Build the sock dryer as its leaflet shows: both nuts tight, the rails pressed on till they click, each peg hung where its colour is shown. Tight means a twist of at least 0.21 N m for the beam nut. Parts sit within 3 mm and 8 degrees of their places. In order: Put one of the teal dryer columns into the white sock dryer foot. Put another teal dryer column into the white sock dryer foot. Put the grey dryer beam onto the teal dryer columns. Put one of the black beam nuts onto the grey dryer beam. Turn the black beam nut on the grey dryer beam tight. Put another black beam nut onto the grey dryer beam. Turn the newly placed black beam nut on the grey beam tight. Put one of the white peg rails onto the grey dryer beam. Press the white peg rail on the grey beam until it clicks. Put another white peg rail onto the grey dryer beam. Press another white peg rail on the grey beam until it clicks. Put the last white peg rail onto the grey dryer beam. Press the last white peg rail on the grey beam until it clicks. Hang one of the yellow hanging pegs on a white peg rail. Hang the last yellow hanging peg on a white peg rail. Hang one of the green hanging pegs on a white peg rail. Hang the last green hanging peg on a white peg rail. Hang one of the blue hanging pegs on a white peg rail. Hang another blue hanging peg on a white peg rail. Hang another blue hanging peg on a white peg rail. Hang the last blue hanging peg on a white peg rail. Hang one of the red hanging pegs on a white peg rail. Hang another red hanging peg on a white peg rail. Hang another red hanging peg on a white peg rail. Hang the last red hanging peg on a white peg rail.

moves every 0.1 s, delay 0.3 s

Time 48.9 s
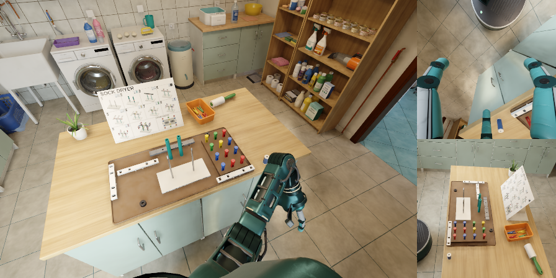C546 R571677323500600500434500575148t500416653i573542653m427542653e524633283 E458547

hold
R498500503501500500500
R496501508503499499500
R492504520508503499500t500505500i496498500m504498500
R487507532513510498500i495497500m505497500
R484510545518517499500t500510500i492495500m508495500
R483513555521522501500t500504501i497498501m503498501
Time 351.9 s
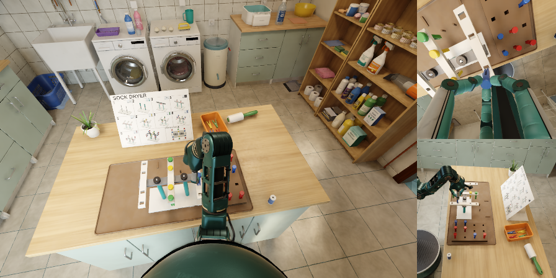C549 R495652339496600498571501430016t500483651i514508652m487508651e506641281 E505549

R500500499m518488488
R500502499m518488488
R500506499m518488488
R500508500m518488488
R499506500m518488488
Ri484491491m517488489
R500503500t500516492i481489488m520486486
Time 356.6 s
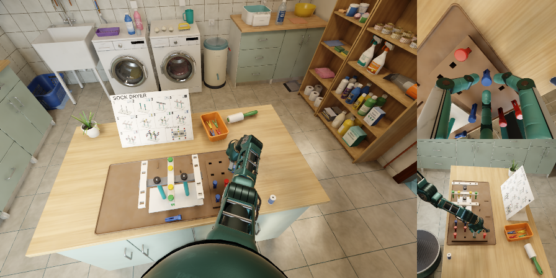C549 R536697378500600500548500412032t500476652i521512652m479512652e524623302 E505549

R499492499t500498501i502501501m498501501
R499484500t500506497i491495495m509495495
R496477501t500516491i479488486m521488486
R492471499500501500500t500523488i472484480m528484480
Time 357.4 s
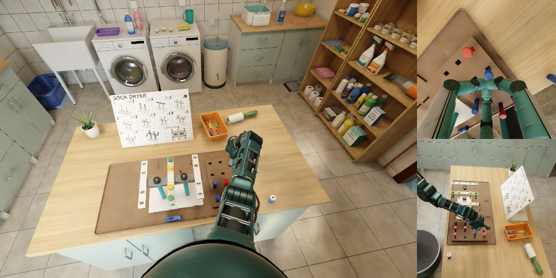C549 R534689379500600501548501412000t500492646i506503646m494503646e522626300 E505549

R463445485t500502499i496498498m503498498
R460450482t500507497i491495495m509495495
R456457479499501500500t500500501i501500501m499501501
R453465478t500497502i506503503m495503503
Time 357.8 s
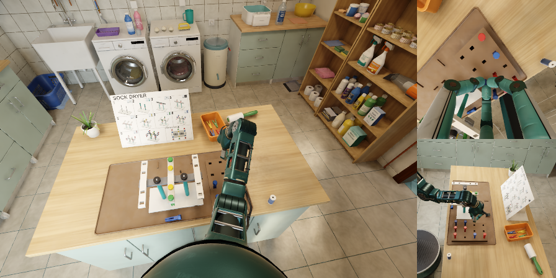C549 R523667375500600502547501412005t500487650i508505650m492505649e517630297 E505549

R451482478498499500500
R454498480498498501500
R468509487499498501500
R484513494
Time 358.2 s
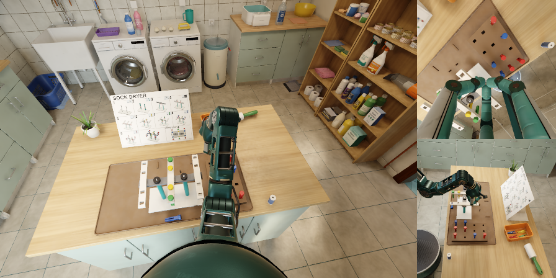C549 R503647365500600502546501411008t500487652i510506651m490506651e506631297 E505549

R495509498
hold
R500500500
hold
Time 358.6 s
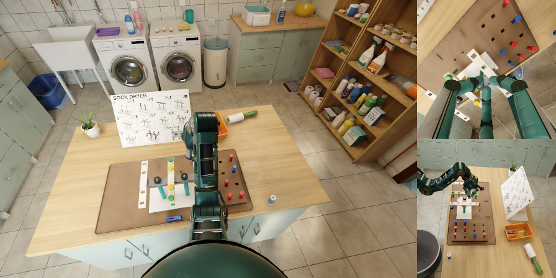C549 R492650360500600501548501412012t500486652i512507652m488507652e503634293 E505549

R499500499500499500500
R499501494500495500500
R498503487501489500500
R497507474502480501500
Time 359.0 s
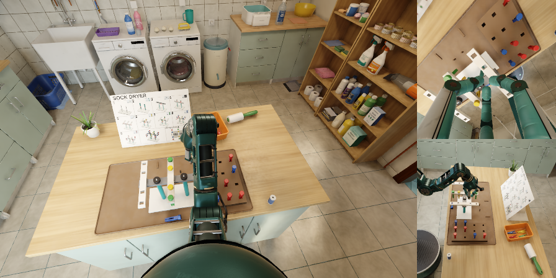C549 R491651360500600500548501413012t500486652i512507652m488507652e502634293 E505549

R495510463503472501500t500496500i503502500m497502500
R495512455505467501500t500494500i505503500m495503500
R494513452506465502500t500497500i503502500m497502500
R494515453507465502500t500494501i506503501m494504501
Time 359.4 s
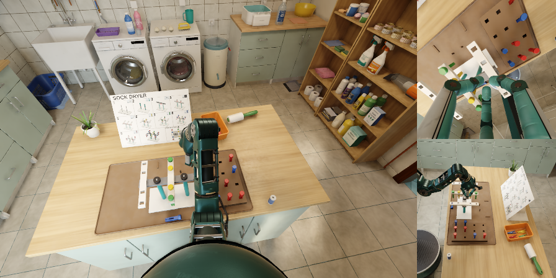C549 R490653352499600502566503425012t500486652i513507652m488507652e504639285 E505549

R494517455508466500500t500497500i503502500m497502500
R492521457509468499500t500492500i507504500m493504500
R491525459509470497500t500498500i502501500m498501500
R492528464508473496500t500494500i506503500m494503500
